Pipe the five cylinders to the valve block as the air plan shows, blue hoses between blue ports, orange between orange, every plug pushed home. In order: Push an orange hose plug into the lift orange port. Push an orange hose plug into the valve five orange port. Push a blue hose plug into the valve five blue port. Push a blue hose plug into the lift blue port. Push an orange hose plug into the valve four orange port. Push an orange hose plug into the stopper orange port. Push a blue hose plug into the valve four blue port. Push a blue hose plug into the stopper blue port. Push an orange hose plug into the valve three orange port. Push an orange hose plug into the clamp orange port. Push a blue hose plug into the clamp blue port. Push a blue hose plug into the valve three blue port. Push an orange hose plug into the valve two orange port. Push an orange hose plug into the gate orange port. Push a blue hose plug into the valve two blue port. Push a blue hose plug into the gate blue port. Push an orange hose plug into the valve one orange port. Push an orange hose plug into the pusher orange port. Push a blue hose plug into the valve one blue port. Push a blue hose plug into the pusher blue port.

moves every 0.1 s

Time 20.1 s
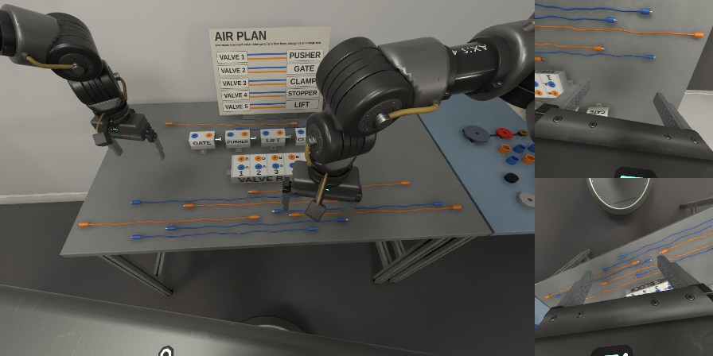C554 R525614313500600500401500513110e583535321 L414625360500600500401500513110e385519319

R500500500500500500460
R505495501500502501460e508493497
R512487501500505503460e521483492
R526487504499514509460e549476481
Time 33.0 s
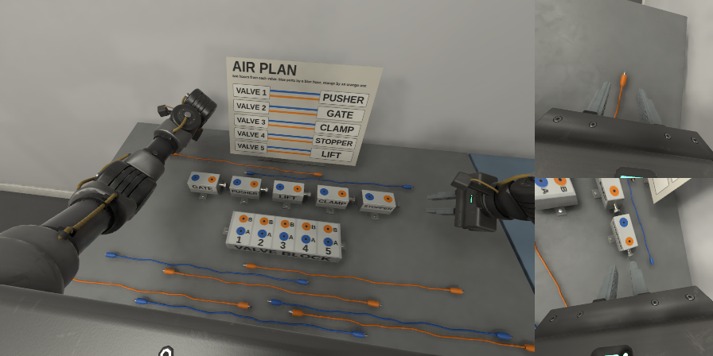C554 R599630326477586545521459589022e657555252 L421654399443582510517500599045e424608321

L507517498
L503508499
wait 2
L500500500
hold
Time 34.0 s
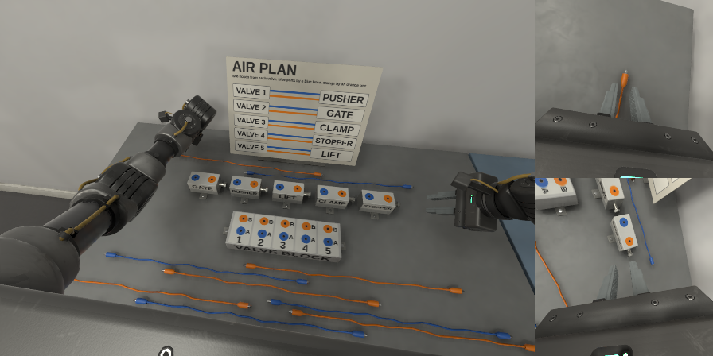C554 R599630326477586545521459589022e657555253 L419660399444582510518500598022e424609320

L483512504
L490514502
L497513501
L500510500
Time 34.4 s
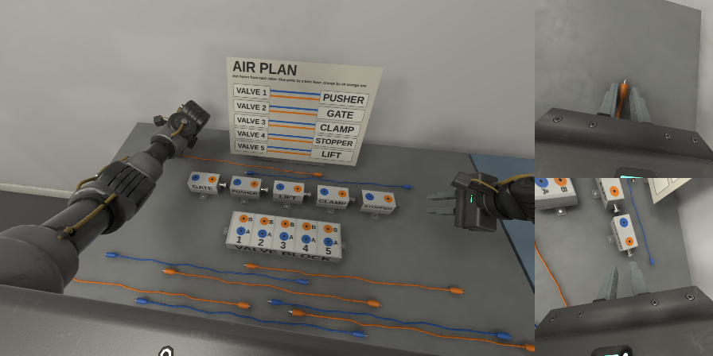C554 R599630326477586545521459589022e657555253 L414666400444582510517500599022e424608321

L500506500
hold
hold
L500500500500500500478
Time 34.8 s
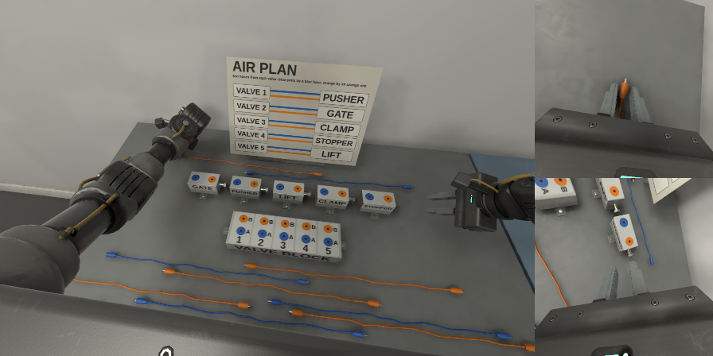C554 R599630326477586545521459589022e657555253 L414667400444582510517500599022e425608321

hold
hold
hold
hold
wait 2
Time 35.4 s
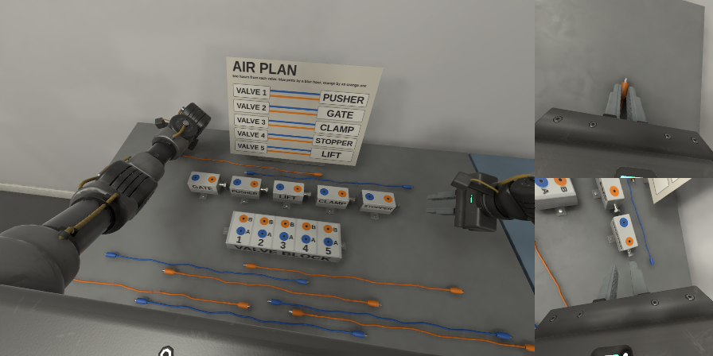C554 R599630326477586545521459589022e657555253 L414667400444582510517500599011e425608321

hold
hold
Le498497502
Le496493504
Le497490506
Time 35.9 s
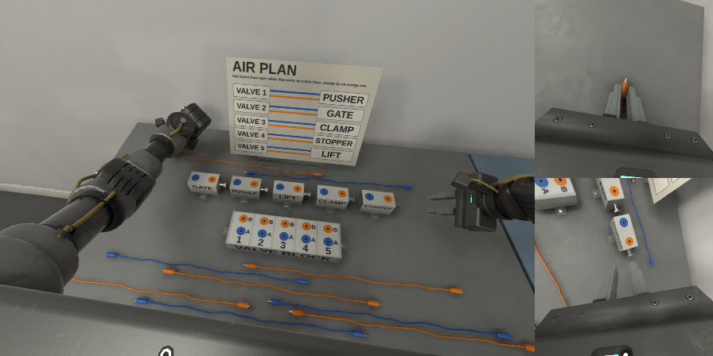C554 R599630326477586545521459589022e657555253 L414667400443582510517500599011e424607322

L500500500500500500500e498489507
Le500487509
Le502484511
Le504481512
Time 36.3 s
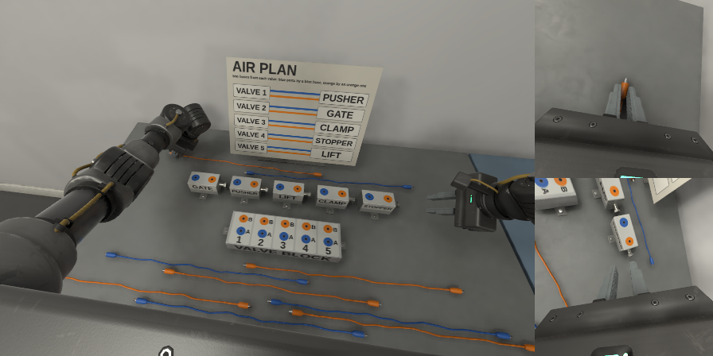C554 R599630326477586545521459589022e657555253 L414667400443582510517500598011e424602325

Le506479513
Le509478514
Le512477514
L497493500e507479511
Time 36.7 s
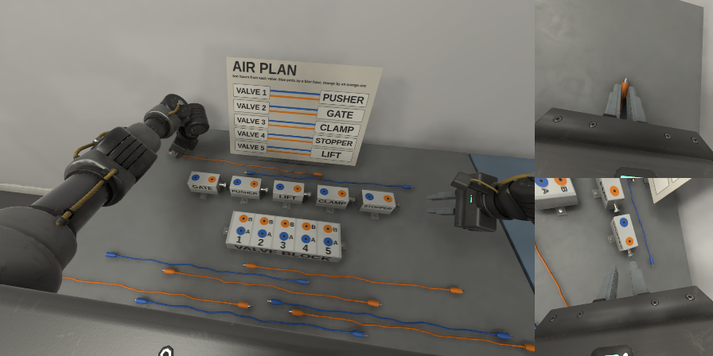C554 R599630326477586545521459589022e657555253 L414667400443582510517500598011e427594330

L490477500e492483507
L474465499500500501500e475487503
L453465497501500502500e462490498
L435473495501500504500
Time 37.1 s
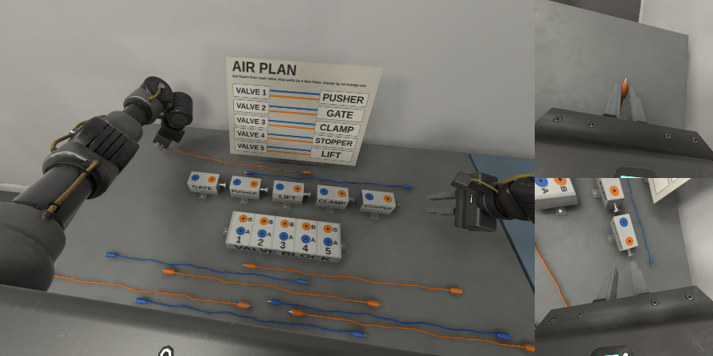C554 R599630326477586545521459589022e657555253 L402655399442581511518499598011e419588332

L425482495500500504500
L424490495500500504500
L424493495501500504500
L425493493501500504500
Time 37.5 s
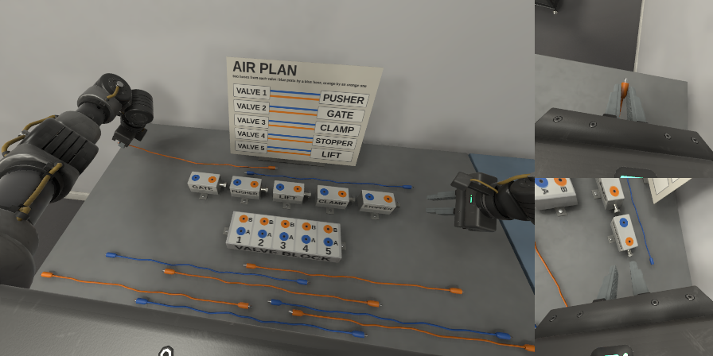C554 R599630326477586545521459589022e657555252 L372651397438577511517500598011e402586327

L425493490501500504500
L426493484501500503500
L429494476
L432494468
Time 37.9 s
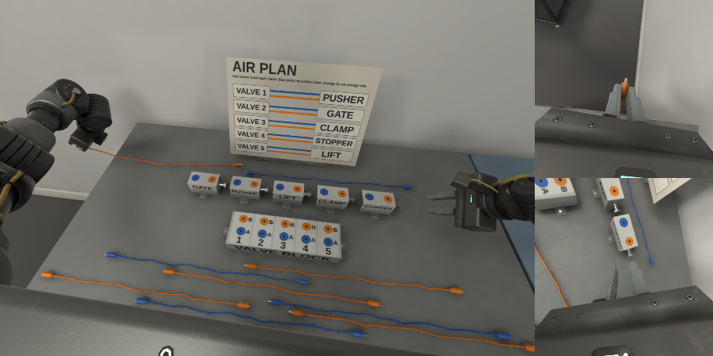C554 R599630326477586545521459589022e657555252 L343649390435575511517500598011e385583319

L436494463
L438494459500499499500
L439494457
L442493455500499498500
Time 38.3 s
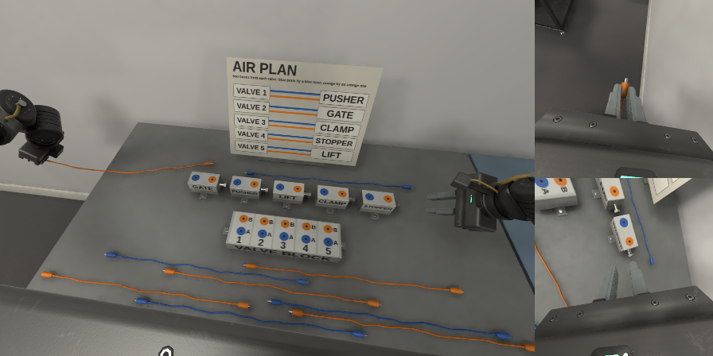C554 R599630326477586545521459589022e657555253 L319647374436576511517500599011e368580305

L448492451499498496500
L474491452499495492500
L519491461499492487500
L548492474499491486500e495491496
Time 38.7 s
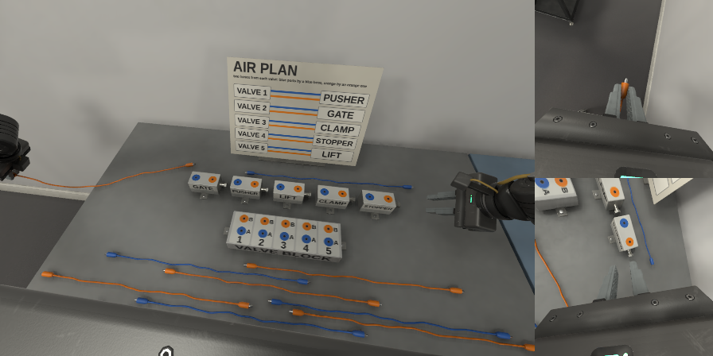C554 R599630327477586545521459589022e658555253 L312644358443582507511499599011e358575292

L548494486498493489500e500487506
L534496493498495493500e500478510
L526498495499496494500e499476508
L524498494499496494500e499474507
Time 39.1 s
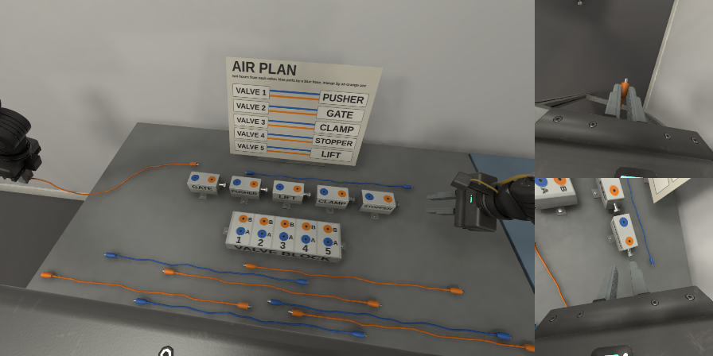C554 R599630326477586545521459589022e657555252 L327642353452588502503499600011e356568293

L525498494499496494500e500477506
L530497493500496494500e500480505
L546496492500494491500e501477506
L560494488500492487500e501473506
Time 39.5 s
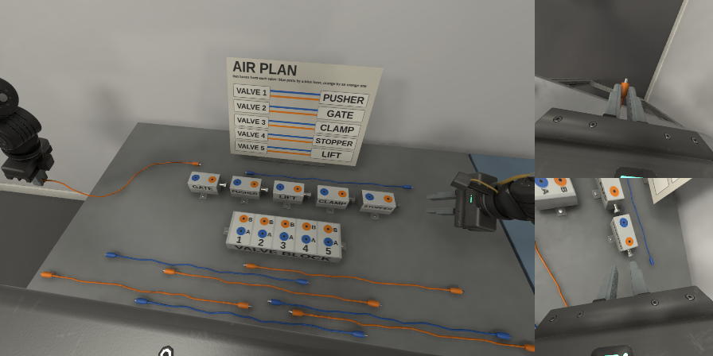C554 R599630326477586545521459589022e657555253 L343641350462593499496499600011e356559295

L570493487500491484500e501474505
Re500501500 L575493487501490482500e502477504
Re500502500 L579494490502490481500e502479504
L581494493503489479500e502484502
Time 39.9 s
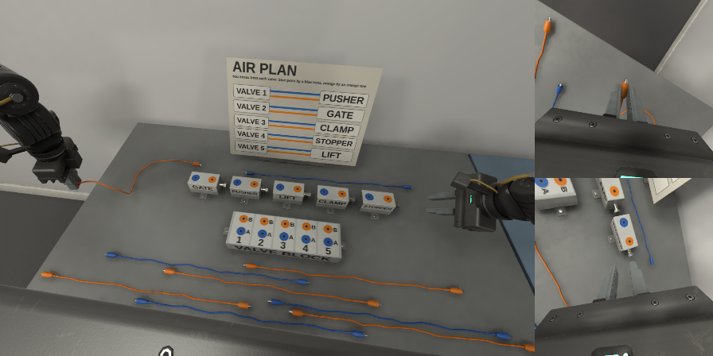C554 R599630327477586545521459589022e657555253 L372638345485599498482499598011e357550297

L581495495504489478500e498494498
L581495496505489477500e497501496
L580495497506489478500
L580494498507489478500
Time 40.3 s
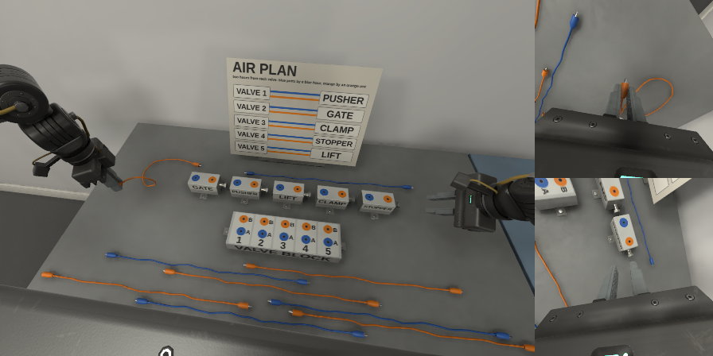C554 R599630327477586545521459589022e657555253 L403637343513599505467500594011e356549297

L581494499508489478500
L581493499510489478500
L581492500511489479500
L579492501511489480500
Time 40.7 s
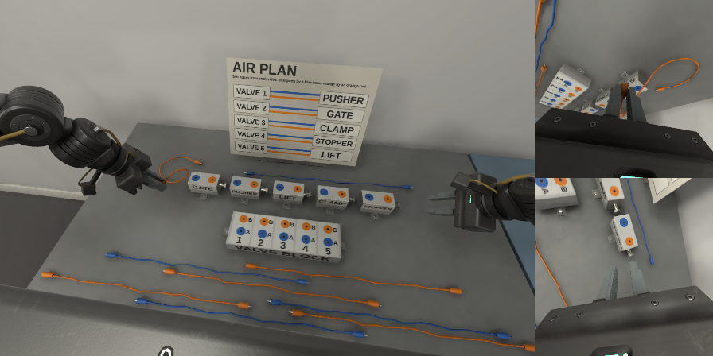C554 R599630326477586545521459589022e657555253 L434635343537591521453499588011e357553298

L579493503510489482500e516517523
L579493506509489484500e526518533
L579494509509490487500e538519542
L579495512508490489500e548518548
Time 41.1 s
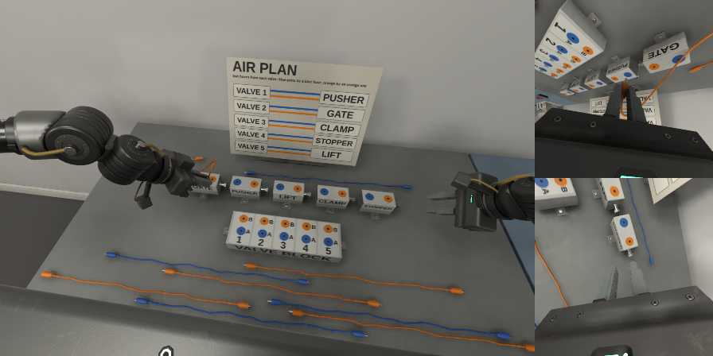C554 R599630326477586545521459589022e658555253 L464632345550579537441500580011e367560310

L578496513508489491500
L578496514507489491500
L578495513508489492500
L577496513508489492500e578519536
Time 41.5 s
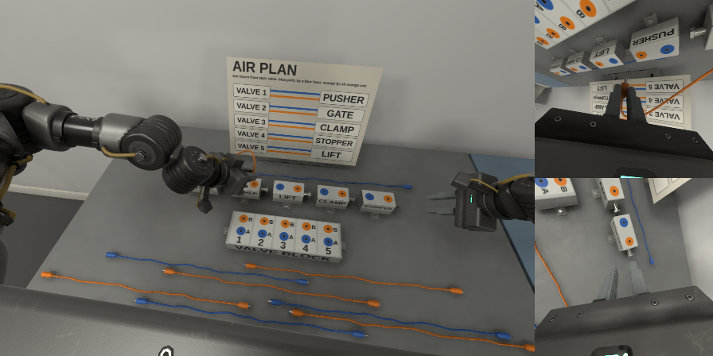C554 R599630326477586545521459589022e657555252 L490631349551571549431500572011e392567328

L576500512508490493500e580522527
L574507512508490493500e577528516
L560522509507492494500e557534505
L540537506505494496500e539533497
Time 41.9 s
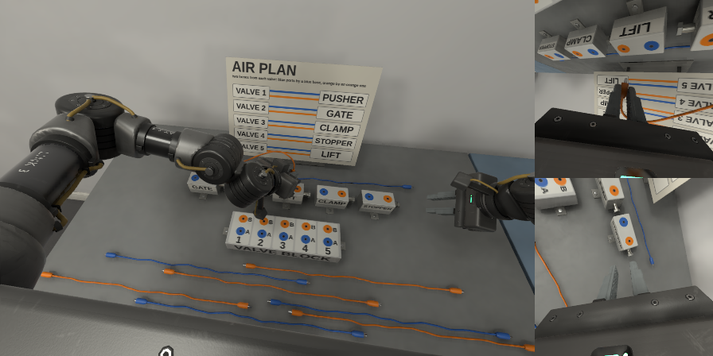C554 R599630326477586545521459589022e657555253 L519637354549561562422500562011e420577336

L520541504504497497500e523525495
L508533502e515514497
L502520501e508505499
Le504502500
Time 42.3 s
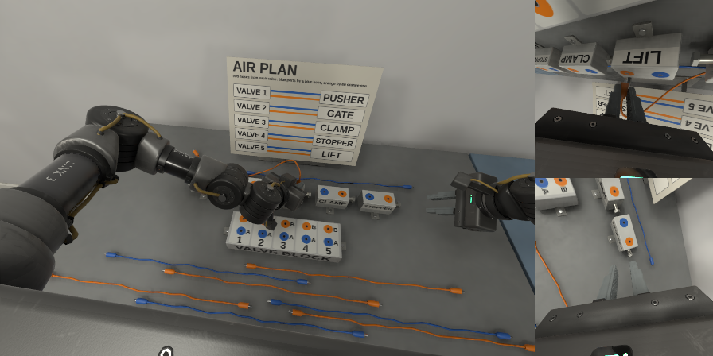C554 R599630326477586545521459589022e658555252 L523649355550558565421500561011e427584335

hold
hold
hold
L499500501
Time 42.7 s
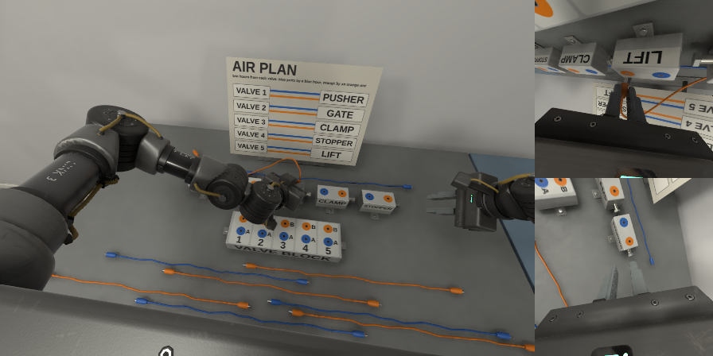C554 R599630326477586545521459589022e657555252 L523649355550558565421500561011e427584335

L499502501
L500504500
L500506500
L500506500
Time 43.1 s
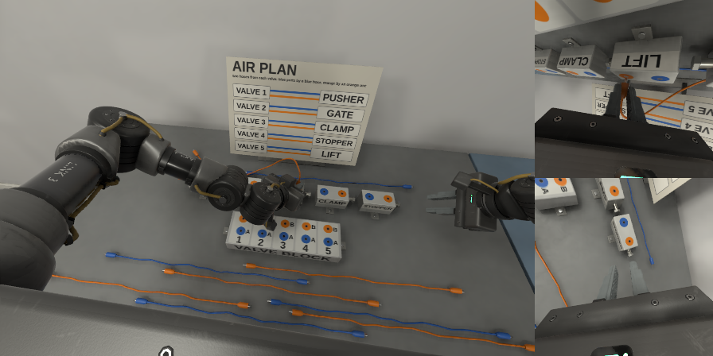C554 R599630326477586545521459589022e657555252 L523650355550558565421500561011e428584334

L500506500
L499506500
L499507500
L500508500
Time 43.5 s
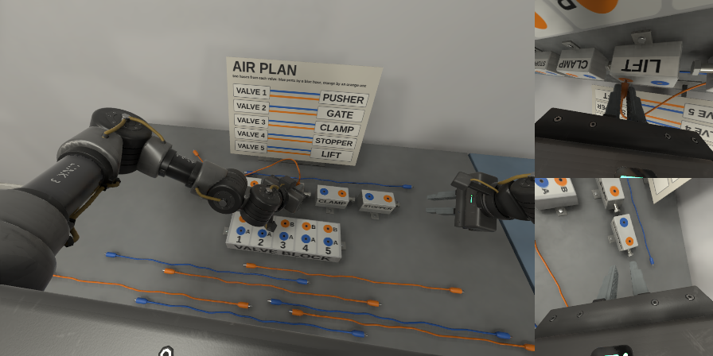C554 R599630327477586545521459589022e657555253 L523652355550557565421500561011e428585335

L500510500
L500511500
L500512500
L499511500
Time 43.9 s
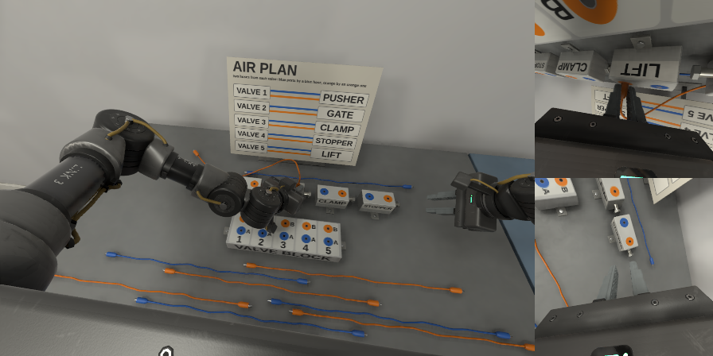C554 R599630327477586545521459589022e658555253 L524653356550556566420500561011e429586335

L499514500
L500501501499500501500
hold
hold
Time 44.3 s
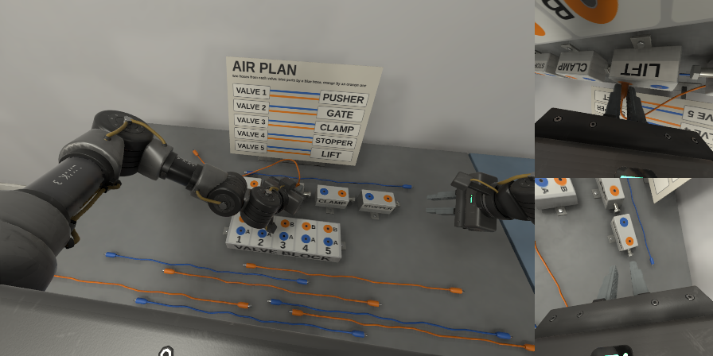C554 R599630326477586545521459589022e657555252 L523653355550557565420500561011e428586334

hold
hold
hold
L500500500499500501500
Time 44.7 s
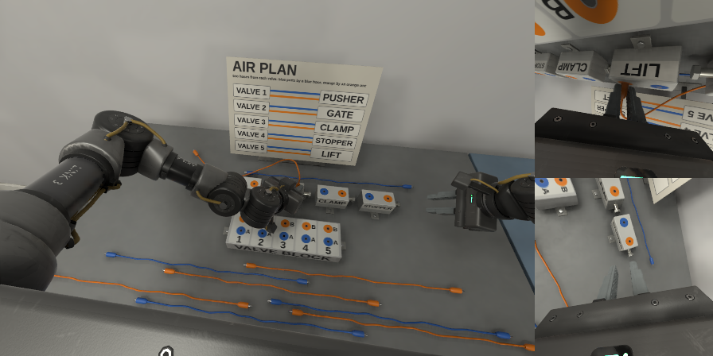C554 R599630327477586545521459589022e657555253 L523653355550557565420500561011e428586334

L500499500
hold
hold
L500499500500500500515
L500499500500500500511
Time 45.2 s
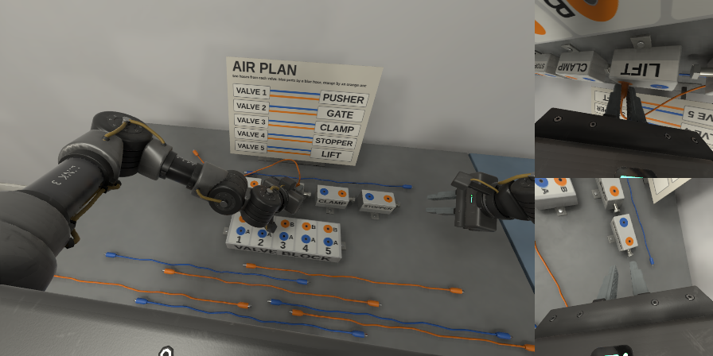C554 R599630326477586545521459589022e657555252 L523653355550558565420500561015e428586334

hold
hold
L499499499
L494493493
L487485485e489491502
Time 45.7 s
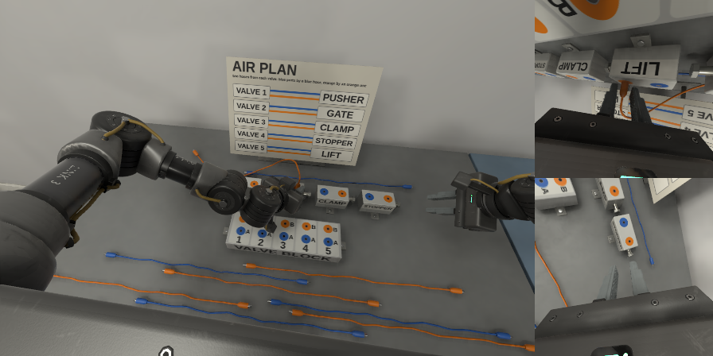C554 R599630326477586545521459589022e657555252 L523652354550558565420500561022e427586334

L478471476e480485503
L472463473e474482502
L477468481502500501500e476491499
L486482493503501503500e484499497
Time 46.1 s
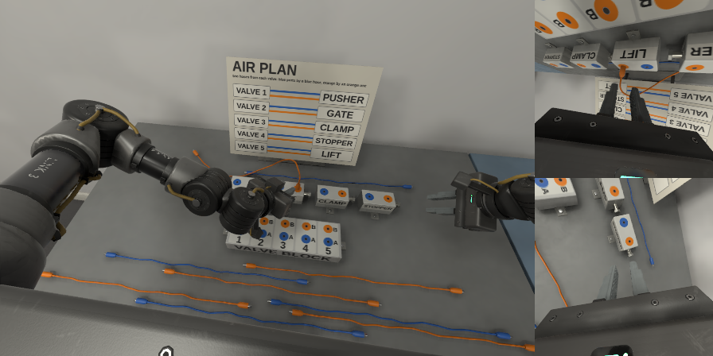C554 R599630327477586545521459589022e657555253 L514640345549557565421499561022e418580334

L493492500503501504500
L494494502503501504500
L494494501502501504500e492508495
L493493501503501504500e490512493
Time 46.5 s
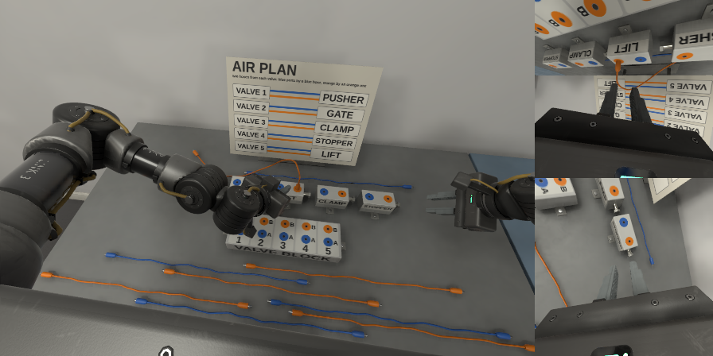C554 R599630326477586545521459589022e657555252 L511637345547558567422493562022e415582333

L493493501503501504500e490516492
L493493501503501504500e491516493
L495493501503501503500e492519488
L495493500503501503500e494526485
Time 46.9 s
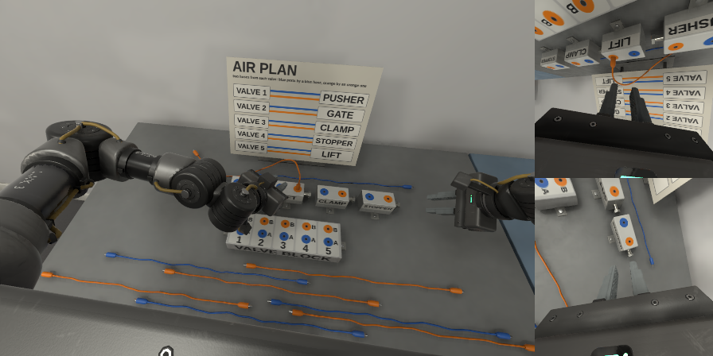C554 R599630326477586545521459589022e657555252 L508634346546557568423486563022e411588329

L494493501503501504500e497533483
L500489499503502503500e504549474
L503489498504503503500e512566458
L494493501503501504500e517578442
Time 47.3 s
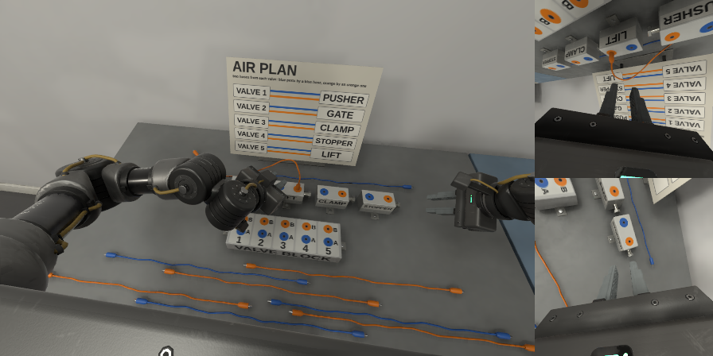C554 R599630326477586545521459589022e657555252 L508630345546556569426480565022e412607319

L488493506504500506500e528580428
L484494507505500507500e540572420
L484495507505500509500e544555429
L484495506505500509500e537534447
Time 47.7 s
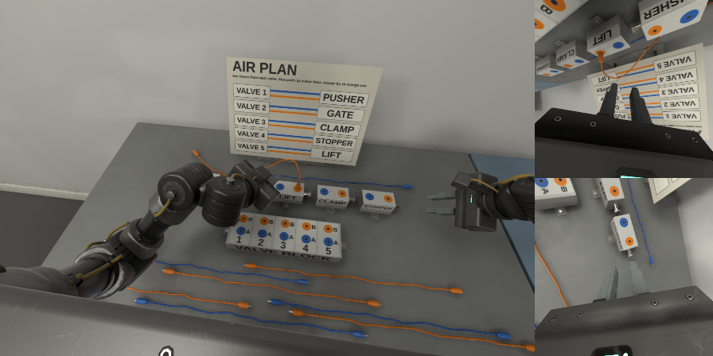C554 R599630326477586545521459589022e658555253 L502629348541557571429470564022e425635290

L487492507505501509500e525517468
L488492507505501509500e517510481
L489491507505501509500e512505490
L489491506505501509500e509503494
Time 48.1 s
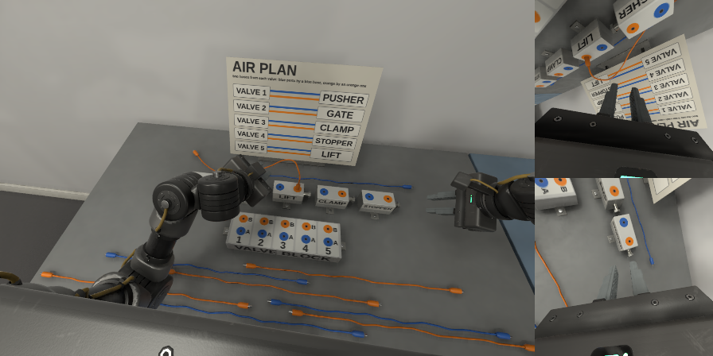C554 R599630326477586545521459589022e657555252 L497627351535557574435458563022e434640279

L485491509506502511500e509502496
L473489519509505522500
L460489531511506534500
L452492538510507541500
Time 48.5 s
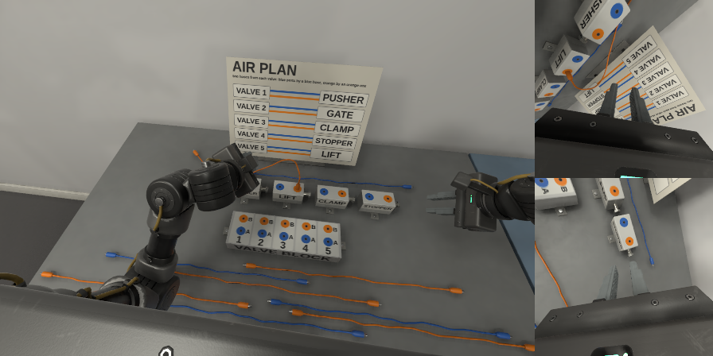C554 R599630327477586545521459589022e657555253 L487623358523557579454435561022e437640280

L450497540507508543500
L451504539501508543500
L451507540498508543500
L454513538494509542500
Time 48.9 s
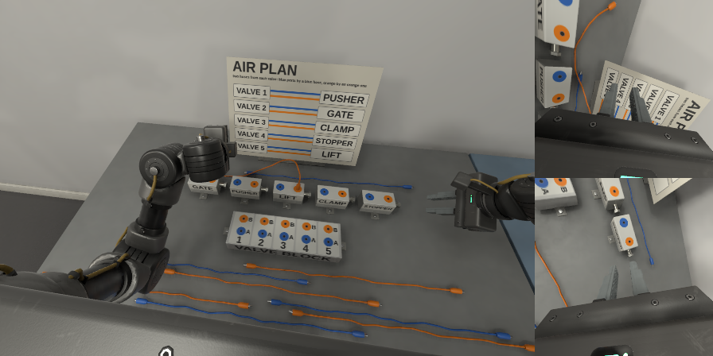C554 R599630326477586545521459589022e658555252 L471623371501560580499420560022e430634292

L455518538490510541500
L456524536486510540500
L457528535483511538500e474470532
L460532533480512536500e474466532
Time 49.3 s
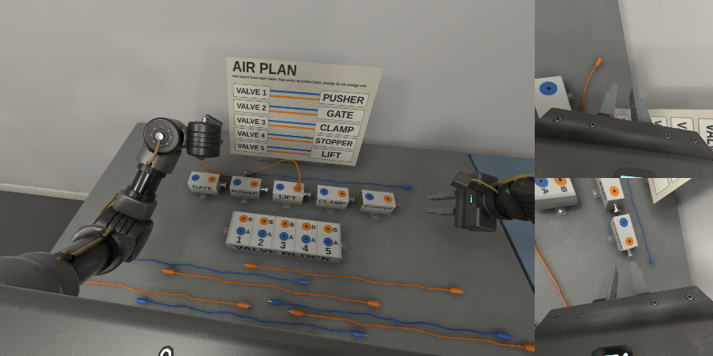C554 R599630326477586545521459589022e657555252 L451633388474565571553448567022e420623306

L463536530478513533500e481463534
L469537525478512528500e489462533
L476534520481510521500e493465528
L484527514488506512500e494473520
